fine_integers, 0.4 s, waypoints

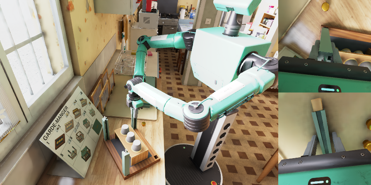R 431 -310 26, 0 0 -100, -51 -86 0, 39. L 562 -88 147, 1 0 -100, -10 99 0, 26. Base. Camera 896 623 837, -37 -74 -56, -90 43 4
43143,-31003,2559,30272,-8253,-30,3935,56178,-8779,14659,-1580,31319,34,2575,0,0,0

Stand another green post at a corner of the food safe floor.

43175,-31012,2385,30274,-8252,-22,3935,56123,-8762,14325,-1584,31348,55,40,0,4,3
